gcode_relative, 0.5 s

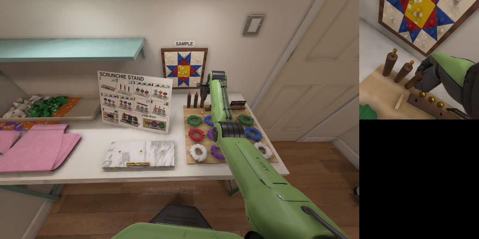R 762 -93 846, 0 0 -100, 99 12 0, 16, tips 15 32 123, 23 64 125, 6 61 124, -10 40 61. Base. Head 5 48. Camera 129 7 1328, 67 6 -74, 9 -100 0

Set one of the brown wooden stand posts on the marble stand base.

G91 G1 X-4.2 Y-0.2 Z2.9 A0.0 B0.0 C0.0 S1.0
M100 (thumb) -0.8 -6.0 2.4
M100 (index) 1.2 2.6 0.7
M100 (middle) 0.3 2.4 1.0
M100 (ring) 0.1 1.0 -3.6
